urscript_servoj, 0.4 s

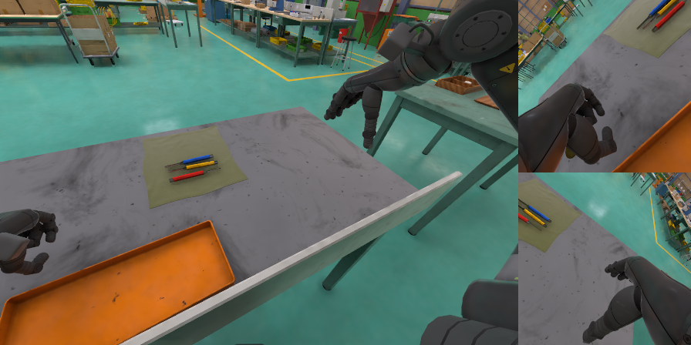R joints 124 80 -75 118 -90 94 -143, 410 -361 223, 0 0 -100, 100 0 0, 96, tips 15 -12 123, 21 106 124, 4 106 125, -13 107 122, -28 104 102. L joints 109 71 -97 133 -121 68 -118, 452 241 43, 6 0 -100, -99 12 -6, 10, tips 18 -29 107, 18 -65 108, 6 -43 74, -10 -40 66, -21 -39 60. Torso joints 191. Base. Camera 149 -35 428, 65 -32 -69, -39 -92 6
servoj([2.1711, 1.4040, -1.3086, 2.0582, -1.5670, 1.6456, -2.4903]) # right
rq_move(0) # right
set_thumb([0.015, -0.012, 0.123]) # right
set_index([0.021, 0.106, 0.124]) # right
set_middle([0.004, 0.106, 0.125]) # right
set_ring([-0.013, 0.107, 0.122]) # right
set_little([-0.028, 0.104, 0.102]) # right
servoj([1.9022, 1.2413, -1.6989, 2.3242, -2.1165, 1.1807, -2.0561]) # left
rq_move(228) # left
set_thumb([0.018, -0.029, 0.107]) # left
set_index([0.018, -0.065, 0.108]) # left
set_middle([0.006, -0.043, 0.074]) # left
set_ring([-0.010, -0.040, 0.066]) # left
set_little([-0.021, -0.039, 0.060]) # left
set_torso([0.191])
set_base([0.000, 0.000, 0.0000])

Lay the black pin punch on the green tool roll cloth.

servoj([2.1715, 1.4035, -1.3085, 2.0589, -1.5677, 1.6465, -2.4898]) # right
servoj([1.9016, 1.6335, -1.6616, 2.3512, -1.8977, 1.0752, -2.5143]) # left
rq_move(227) # left
set_middle([0.006, -0.044, 0.074]) # left
set_ring([-0.010, -0.040, 0.065]) # left
